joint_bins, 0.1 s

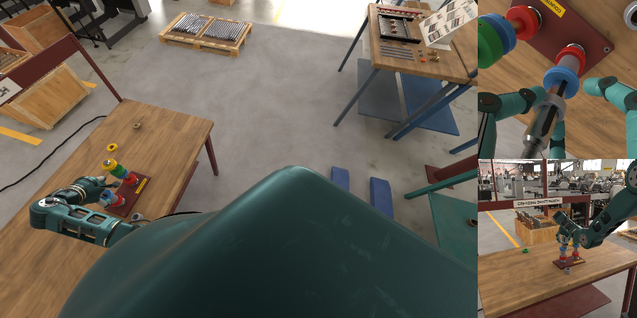R joints -23 34 72 -47 -83 -90, 639 131 180, 37 3 -93, -42 90 -14, 48, tips 0 -23 151, 35 20 153, -28 16 154. Torso joints 775. Base. Camera 72 -50 852, 31 -38 -87, -78 -63 0

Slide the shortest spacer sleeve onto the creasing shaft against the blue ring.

126 123 125 121 136 142 57 128 128 128 128 128 128 128 128 128 128 128 128 128
